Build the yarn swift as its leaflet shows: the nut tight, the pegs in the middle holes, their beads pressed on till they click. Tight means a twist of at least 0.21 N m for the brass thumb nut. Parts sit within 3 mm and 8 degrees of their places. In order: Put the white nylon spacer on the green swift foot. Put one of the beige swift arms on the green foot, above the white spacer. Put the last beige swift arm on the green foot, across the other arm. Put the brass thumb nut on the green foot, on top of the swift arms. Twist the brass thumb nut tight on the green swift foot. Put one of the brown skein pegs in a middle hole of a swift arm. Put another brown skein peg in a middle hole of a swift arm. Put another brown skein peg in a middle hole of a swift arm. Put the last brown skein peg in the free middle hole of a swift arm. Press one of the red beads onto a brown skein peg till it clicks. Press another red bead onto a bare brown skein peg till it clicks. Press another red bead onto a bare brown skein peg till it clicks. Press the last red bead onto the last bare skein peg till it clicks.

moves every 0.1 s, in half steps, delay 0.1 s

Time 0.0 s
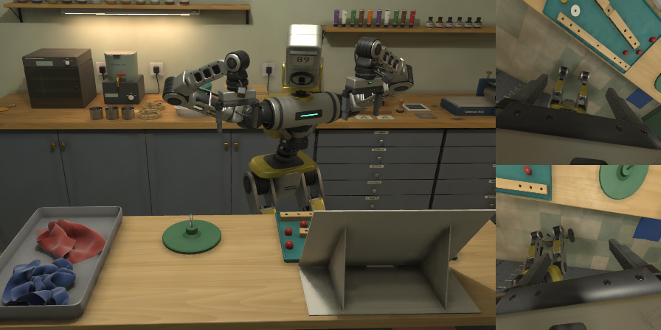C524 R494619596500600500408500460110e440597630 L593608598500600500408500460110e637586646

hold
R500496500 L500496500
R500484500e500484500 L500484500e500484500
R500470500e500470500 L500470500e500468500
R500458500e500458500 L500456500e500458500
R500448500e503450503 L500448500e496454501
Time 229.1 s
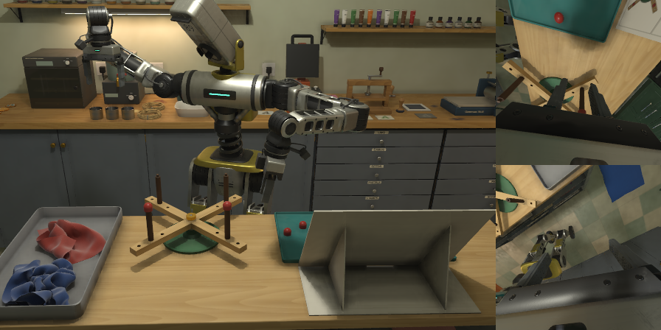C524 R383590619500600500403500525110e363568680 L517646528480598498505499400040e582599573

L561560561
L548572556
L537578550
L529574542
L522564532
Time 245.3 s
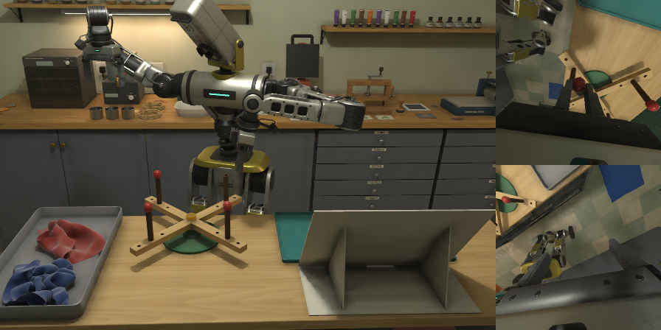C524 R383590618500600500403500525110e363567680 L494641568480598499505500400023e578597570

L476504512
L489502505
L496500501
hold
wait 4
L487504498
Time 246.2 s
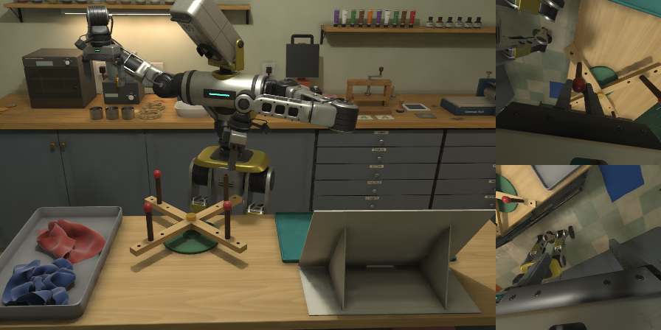C524 R383590619500600500403500525110e363567680 L490642570480598499505500400023e572598566

L476506495
L475508497
L482508498
L492510500
L497510500
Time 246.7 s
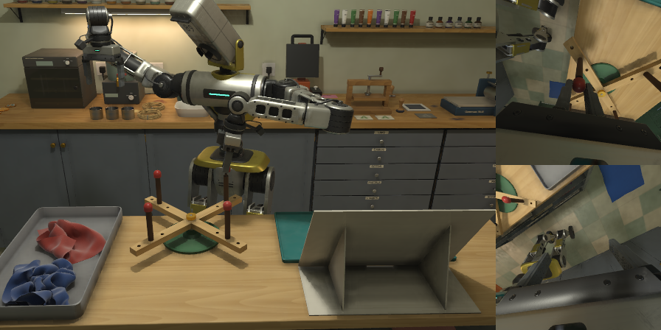C524 R383590618500600500403500525110e363567680 L485644570480598499505500400023e567598564

L500510500
L500510500
hold
hold
hold
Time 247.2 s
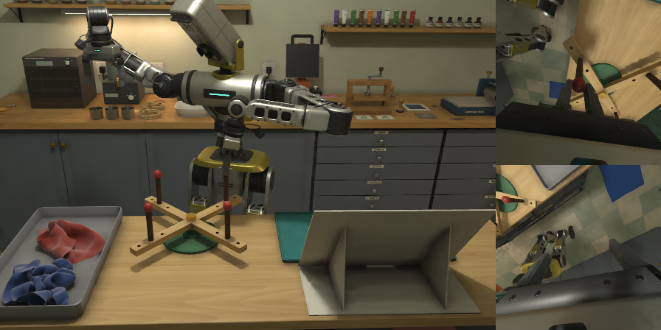C524 R383590619500600500403500525110e363567680 L485646570480598499505500400023e567600564

L500504500
L500510500
L500512500
L500510500
L500510500
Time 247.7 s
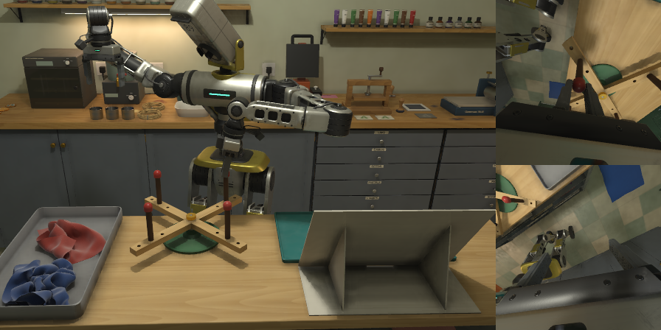C524 R383589619500600500403500525110e363567680 L485647570480598499505500400023e567600564

L500512500
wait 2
L503512500
hold
L499500499500500500500
L499500499
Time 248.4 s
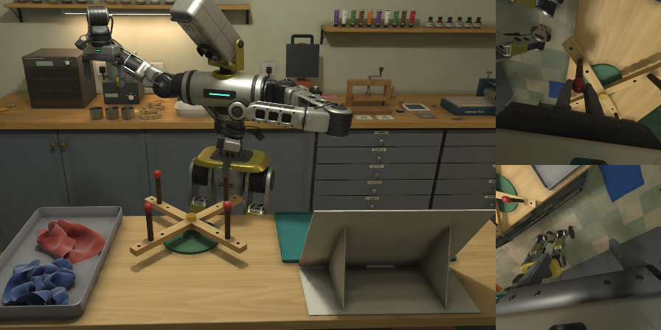C524 R383590619500600500403500525110e363568680 L485648570480598499505499400023e568600564

hold
hold
L500500500500500500515
hold
hold
hold
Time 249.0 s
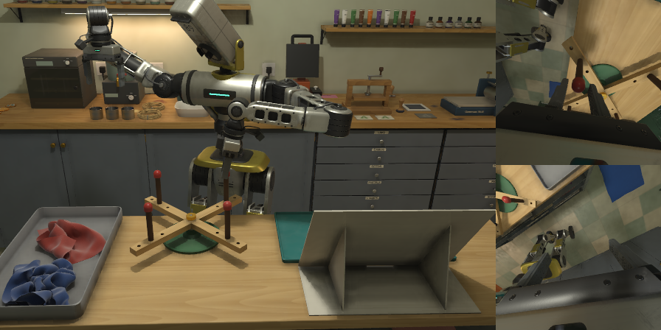C524 R383590618500600500403500525110e363567680 L485648570480598499505500400038e567600564

L500498500
L500484500
L501462501
L511448514501500499500
L523444527
